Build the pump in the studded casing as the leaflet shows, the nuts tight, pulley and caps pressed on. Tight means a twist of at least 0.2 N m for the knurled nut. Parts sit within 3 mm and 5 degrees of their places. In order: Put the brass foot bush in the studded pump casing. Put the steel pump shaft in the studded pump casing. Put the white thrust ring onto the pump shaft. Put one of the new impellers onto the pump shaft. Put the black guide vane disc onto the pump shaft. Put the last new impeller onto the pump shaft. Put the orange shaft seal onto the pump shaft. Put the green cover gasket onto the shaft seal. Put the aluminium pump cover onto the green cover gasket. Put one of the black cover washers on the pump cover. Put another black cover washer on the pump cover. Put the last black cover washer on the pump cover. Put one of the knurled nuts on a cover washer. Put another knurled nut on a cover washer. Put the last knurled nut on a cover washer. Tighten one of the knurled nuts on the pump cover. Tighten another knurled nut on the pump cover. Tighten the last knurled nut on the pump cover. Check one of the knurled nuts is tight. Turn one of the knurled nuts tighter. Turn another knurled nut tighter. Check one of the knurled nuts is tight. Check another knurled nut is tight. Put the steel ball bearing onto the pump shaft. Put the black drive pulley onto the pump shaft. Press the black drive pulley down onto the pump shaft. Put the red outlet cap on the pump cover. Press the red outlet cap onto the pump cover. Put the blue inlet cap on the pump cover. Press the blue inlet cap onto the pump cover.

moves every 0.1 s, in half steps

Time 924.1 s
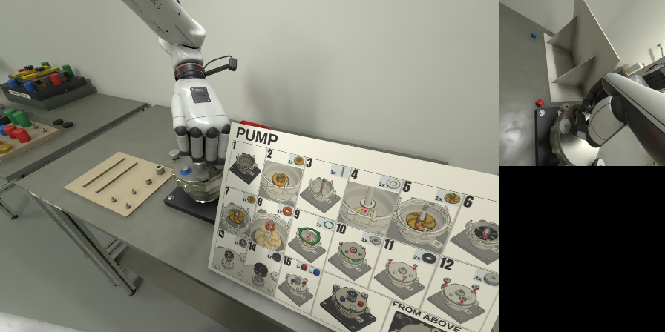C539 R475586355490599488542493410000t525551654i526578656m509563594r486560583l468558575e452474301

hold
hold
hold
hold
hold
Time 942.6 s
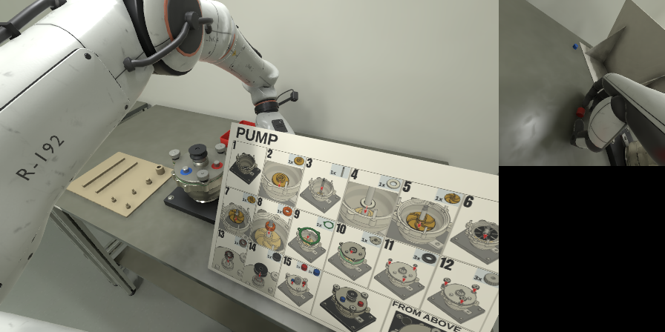C539 R517616372490599489543494410023t524536654i524597657m509562605r486557594l470556585e473509320

R506498490
R506496490
R505496488
R503496489
R502496490
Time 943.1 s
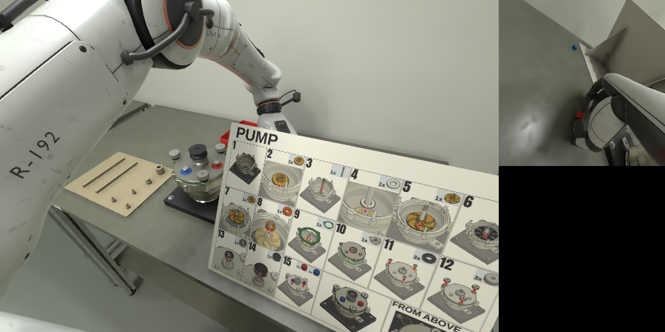C539 R519615370490599489543494410023t524536654i524597657m509562605r486557594l470556585e474507318

R502496490
R503494489
R503492492
R503492492
R502492490
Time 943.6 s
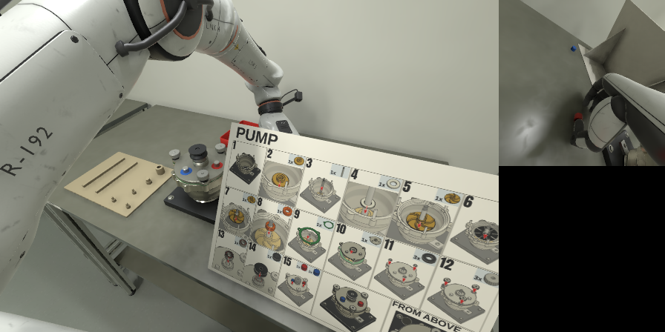C539 R520614368490599489543494410023t524536654i524597657m509562605r486557594l470556585e475504317

R502494490
R503494492
R503494492
R504494491
R504494491
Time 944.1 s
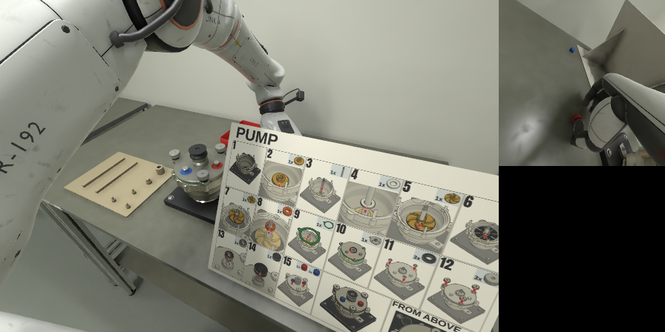C539 R521613366490599489543494410023t524536654i524597657m509562605r486557594l470556585e475502316

R504496491
R502496490
R502498490
R502496490
hold
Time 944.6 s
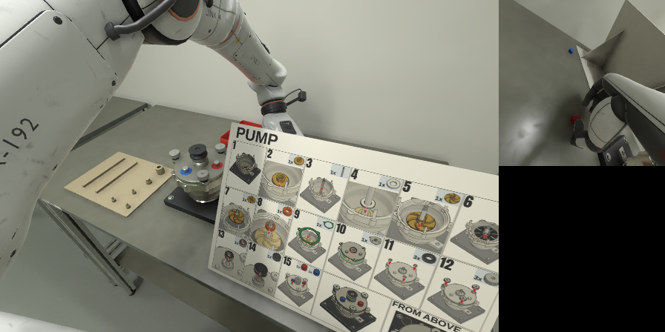C539 R521612364490599489543494410023t524536654i524597657m509562605r486557594l470556585e475500315

R501498497
hold
hold
R498496501
R496496502t500501500i500499500
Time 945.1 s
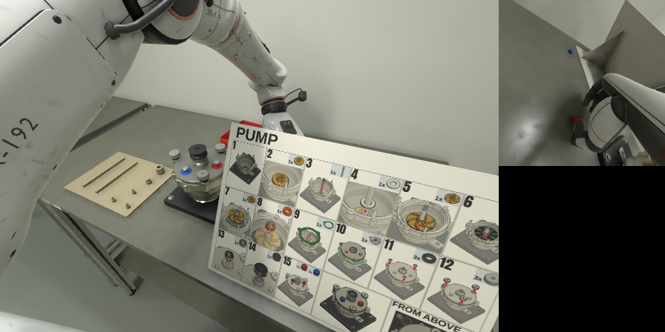C539 R521612364490599489543494410023t524536654i524597657m509562605r486557594l470556585e475500315

R496498505
R495498507t500502500i500498500
R496498509
R495500507t500503500i500498500
R496504506t500502500i500498499m500500499r500500499l500500499
